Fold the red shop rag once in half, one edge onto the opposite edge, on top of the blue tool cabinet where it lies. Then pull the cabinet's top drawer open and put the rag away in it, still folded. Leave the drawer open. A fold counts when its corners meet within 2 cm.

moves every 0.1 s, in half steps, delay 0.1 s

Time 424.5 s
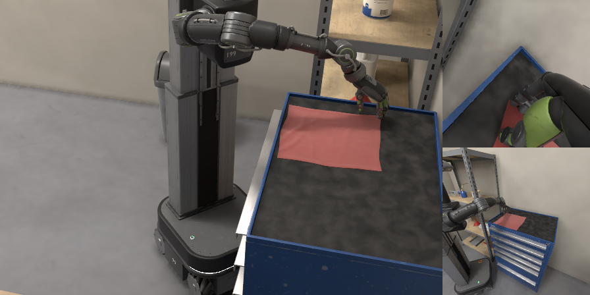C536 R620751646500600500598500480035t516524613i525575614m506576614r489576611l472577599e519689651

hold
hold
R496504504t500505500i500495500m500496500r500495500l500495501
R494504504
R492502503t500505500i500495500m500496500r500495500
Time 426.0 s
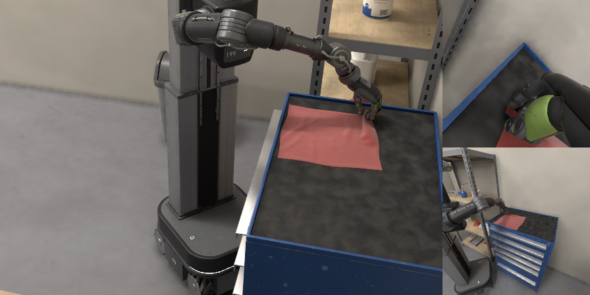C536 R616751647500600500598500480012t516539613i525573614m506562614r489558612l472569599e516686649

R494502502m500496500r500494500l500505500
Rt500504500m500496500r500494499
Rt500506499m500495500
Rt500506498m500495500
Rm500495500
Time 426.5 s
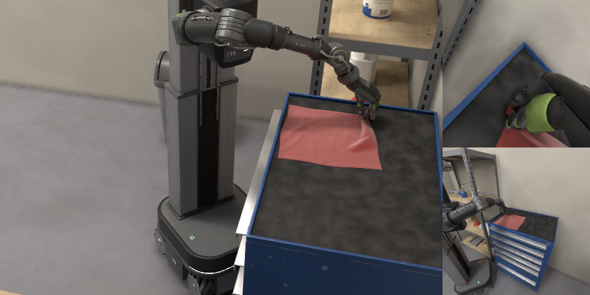C536 R616751647500600499598499480007t516543614i525574614m506557615r489551611l472574599e515686649

Rt500504499m500499499
Rt501507498i500497500m500498499r500508500
Rt501511497i500495500m500497498
Rt502514495i500494500m500495498
Ri500495500
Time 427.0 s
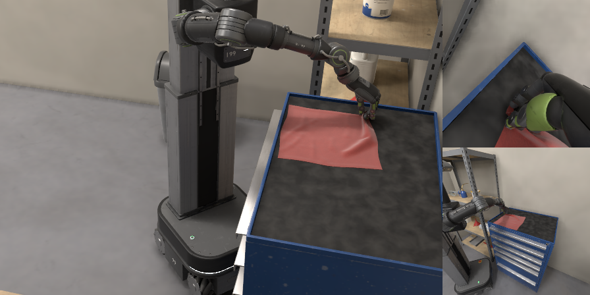C536 R616751647500600499598499480004t516544613i525570614m506557615r489558611l472574599e515686649

Rt502514495i500496500m500494498r500500501
R494490504
R488472505r500499500
R478450504m499492497r500499500
R470436504r500499500l500499500
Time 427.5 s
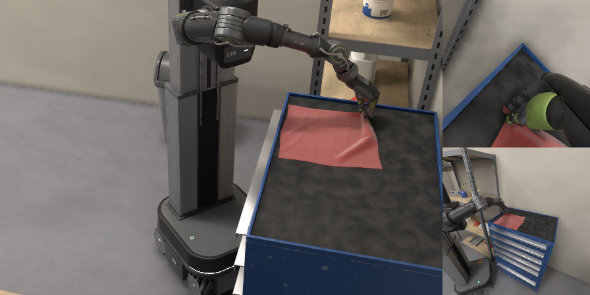C536 R614747647500600500598500480000t518547612i525565613m507559616r489558611l472574599e512683649

R454426503e447468488
R438416502
R420416504502498504500t500511496l500502500
R405426511503498510500m500491497
R394452519503500514500i500499500r500499500
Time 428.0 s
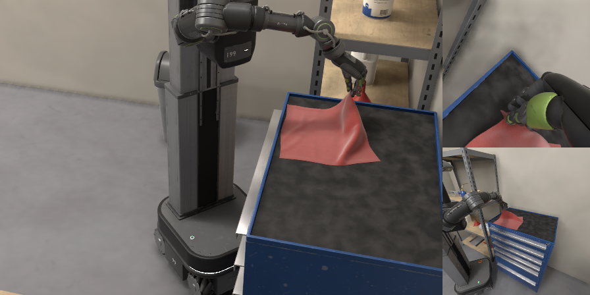C536 R598729648498600500598502480000t518548612i525566613m507559616r489557612l472574599e496674647

R388476522503500514500t500513495i500497500m499488497r500497500
R386504524r500496500e402498493
R386526526502500506500l501499500
R398544525502500506500
R412550522503500512500
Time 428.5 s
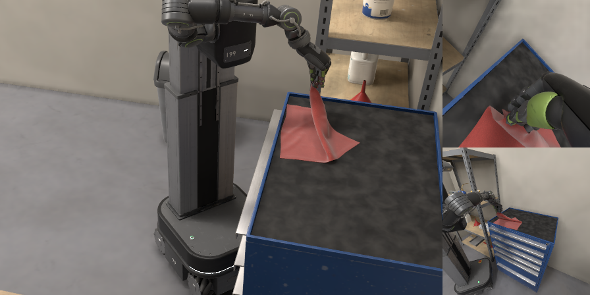C536 R571730654492600501598508480000t518548612i525565613m506557617r489554612l472574599e473673647

R427556519503500516500
R435558518503500518500
R447556516503500514500
R459548513503500512500e482518493
R473540508
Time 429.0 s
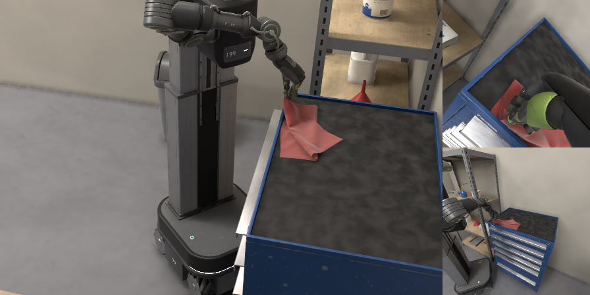C536 R556743658481598504596519480000t518548612i525565613m506557617r489553612l472574599e464676646

R486534505
R494524504
hold
hold
hold
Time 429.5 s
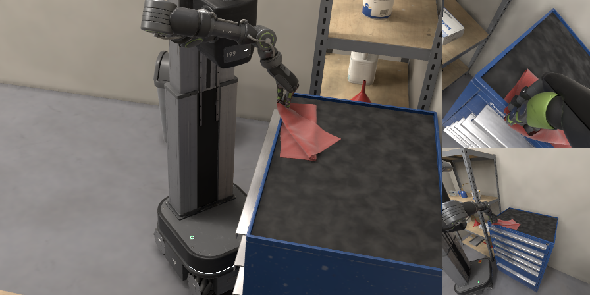C536 R553748658480598504596521480000t518548612i525565613m506557617r489553612l472574599e464678645

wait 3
R502498500
hold
hold
R502500502
hold
Rt500512495m500491496r500502500
Rt499502499i500502500m501501499r500507501l500501500
Rt498485501i500508501m501511499r500516501l500503500
Rt498476502i500511501m500516498r500520500l500504499
Rt498475501m500518497
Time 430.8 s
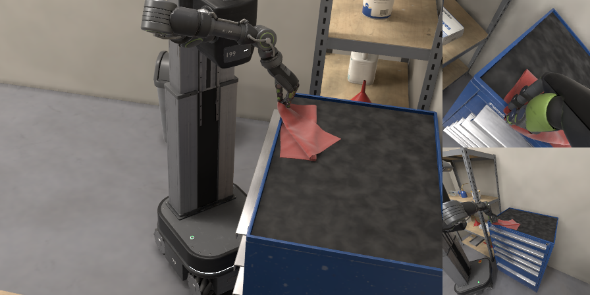C536 R553748658480598504596521480012t517540613i525571614m507564616r489566613l473575599e464677645

hold
Rt500493499m500510498r500506499
Rt500498500m500504500
Rm500500501
Rm500498501r500501500
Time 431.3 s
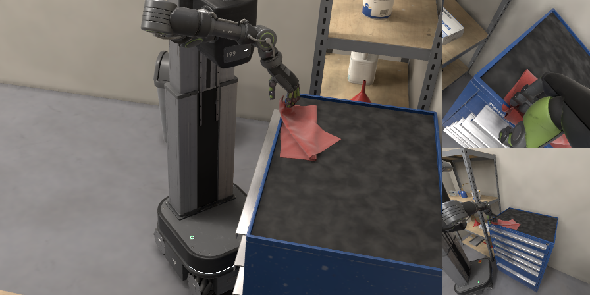C536 R553748658480598504596521480037t516524613i525576614m506578614r489577611l473575599e464677645

hold
hold
R502498502
R502492502
R502488502
R502484502
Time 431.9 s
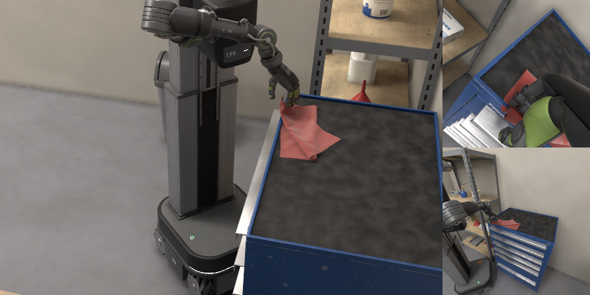C536 R554747658480598504596521480036t516524613i525576614m506576614r489577611l473575599e464677646

R500480502
R500468500
R504460498500498500500
R513458487500490498500
R524464472500482496500
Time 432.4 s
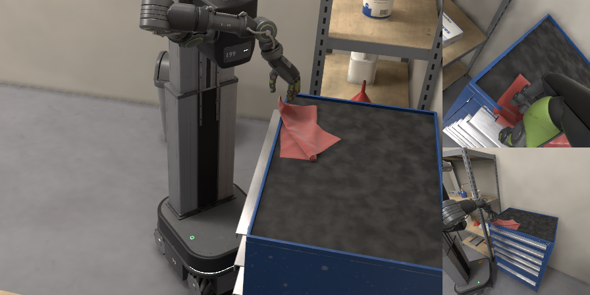C536 R554739657480598504596520482036t516524613i525576614m506576614r489577611l473575599e462676647

R535480452502472494500
R544494439503466492500
R549504433503462490500
R549504433501460490500
R549502433501460490500e546540471
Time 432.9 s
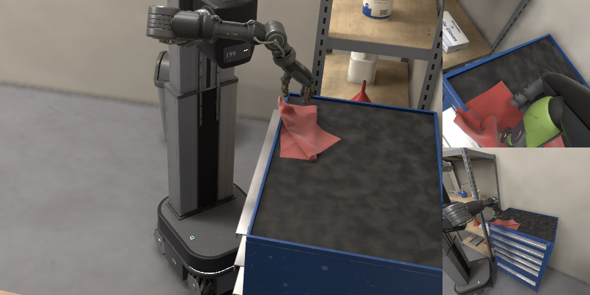C536 R564737643486599501598514510036t516524613i525576614m506576614r489577611l473575599e469682641

R549502433501460490500
R549502433503460490500
R549502433501460490500
R549502433501462490500
R547502435501462490500
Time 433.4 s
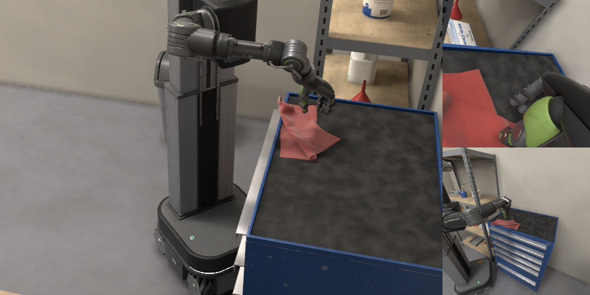C536 R576738626494600500590506543036t516524613i525576614m506576614r489577611l473575599e485691636

R544500437501464490500
R540500443501468492500
R531500458500476494500
R520500475498484496500
R509498489
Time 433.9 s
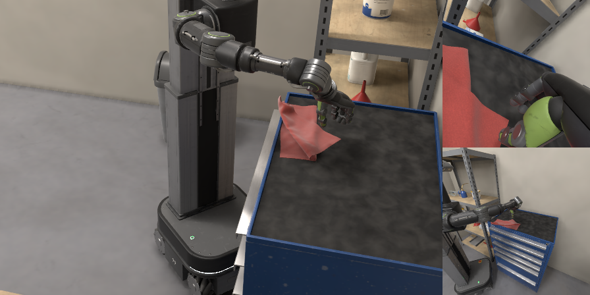C536 R585738614500600501577500563036t516524613i525576614m506576614r489577611l473575599e506698640

hold
hold
R500498502500500500500
hold
hold
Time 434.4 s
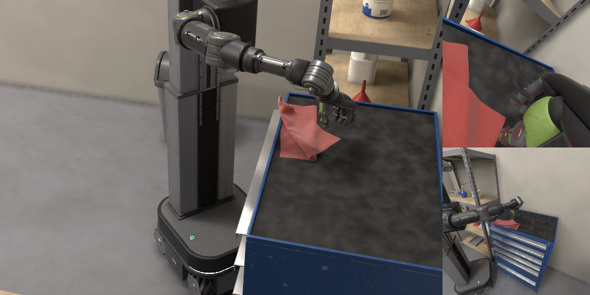C536 R585738613500600500577500564036t516524613i525576614m506576614r489577611l473575599e508699641

hold
hold
hold
R498498502
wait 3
R500518500500498500500
R498536496500496500500
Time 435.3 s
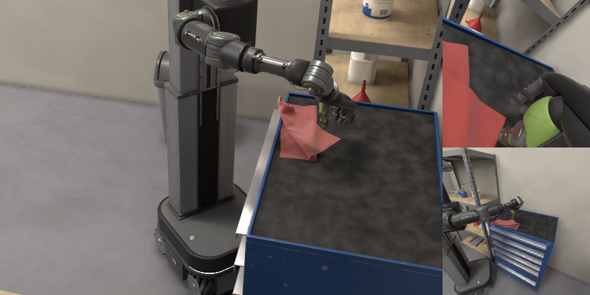C536 R585738613500600500577500564036t516524613i525576614m506576614r489577611l473575599e508699640

R498544496500496500500
R498538496498496500500
R498532500
R498528502
R500524502500500500500
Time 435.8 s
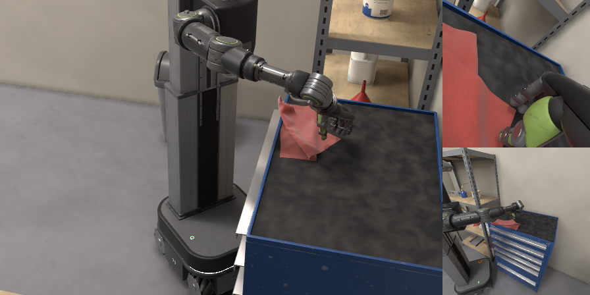C536 R584748612500600500575500566036t516524613i525576614m506576614r489577611l473575599e508703640

R500524502
hold
hold
R500502502
hold
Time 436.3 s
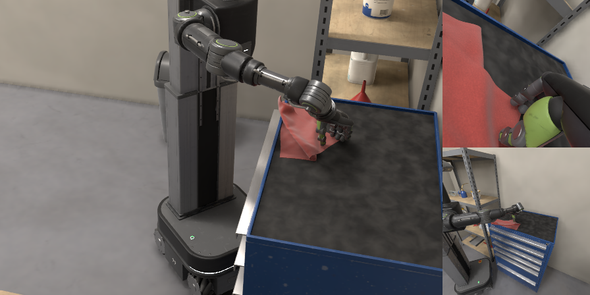C536 R584751612500600500575500566036t516524613i525576614m506576614r489577611l473575599e509704640

hold
R498502500t500505500i500495500m500495500r500495500l499494501
R496502500
R494502498t500505500i500495500r500495500
R494502498t500505500i500495500m500495500r500495500l500495500
R494502498t500505500i500495500m500495500r500495500l500495500
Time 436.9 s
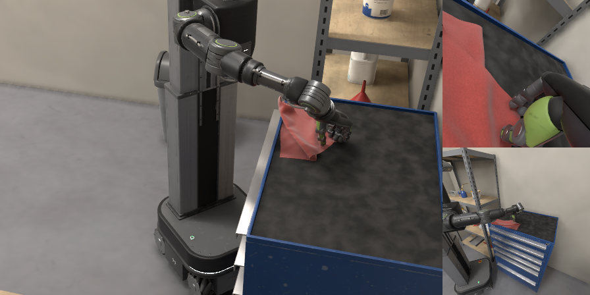C536 R583751611500600500575500566026t516529613i525571614m506571614r489571611l472569600e508704640

R494502498t500505500r500495500l500495500
R494502498t500505500i500496499m500495500r500495500
R494500498t500505500i500495499m500496500r500495500l500498500
R496500498t500505500i500495499m500496500r500495500l500496500
R496502498t500505500i500495499m500496500r500495500l500496500
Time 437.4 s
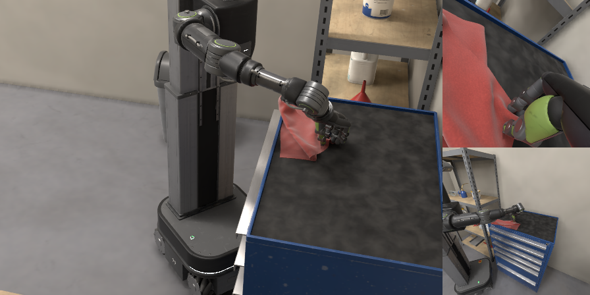C536 R582751610500600500575500566010t516536613i524560612m506564614r489564611l472563600e507704640

R494502498t500505500i501495499m500496500r500495500l500496500
R494500496t500506500m500496500r500495500l501495499
Ri500496499m500496500r500494500l500495499
R498502498t501505499i500496498m500496500r500494500l500495499
Rt501507498m500496500r500494500
